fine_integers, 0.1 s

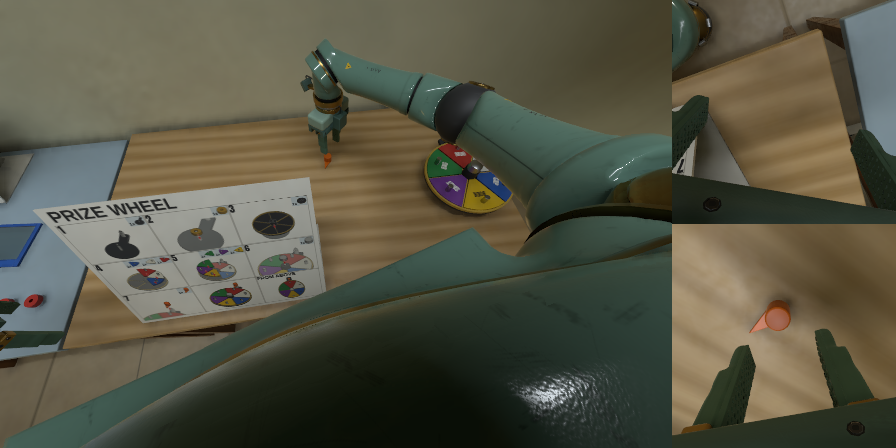R 574 -207 74, -1 -1 -100, 50 -86 0, 48. L 352 471 126, 0 0 -100, 74 67 0, 110. Base. Camera 117 -24 568, 39 -17 -90, -40 -91 0
57373,-20738,7434,30304,8197,-190,4751,35217,47137,12592,-12778,-28687,58,11000,0,0,0

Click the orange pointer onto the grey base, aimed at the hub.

57864,-19943,6082,30317,8159,-91,4751,35193,47066,12617,-12783,-28695,71,11000,-2,-3,-2
